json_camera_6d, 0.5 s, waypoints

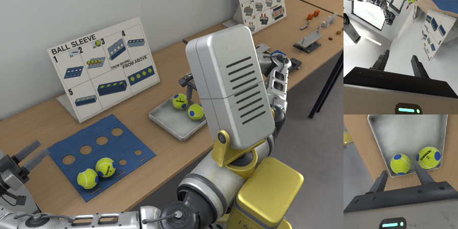R 101 -48 1211, -6 71 70, -73 -51 46, 74. L -388 101 903, 67 -64 38, -66 -27 70, 60. Base. Camera 899, 6 -71 -70
{"right": {"position": [0.101, -0.048, 1.211], "rotation": [-0.681, 0.480, -0.553, -0.729, -0.510, 0.456], "gripper": 0.074}, "left": {"position": [-0.388, 0.101, 0.903], "rotation": [0.347, 0.719, 0.602, -0.659, -0.270, 0.702], "gripper": 0.060}, "base": [0.000, 0.000, 0.000]}

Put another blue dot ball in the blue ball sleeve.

{"right": {"position": [0.098, -0.012, 1.246], "rotation": [-0.682, 0.481, -0.551, -0.729, -0.511, 0.456], "gripper": 0.074}, "left": {"position": [-0.388, 0.101, 0.903], "rotation": [0.347, 0.719, 0.602, -0.659, -0.270, 0.702], "gripper": 0.060}, "base": [0.000, 0.000, 0.000]}
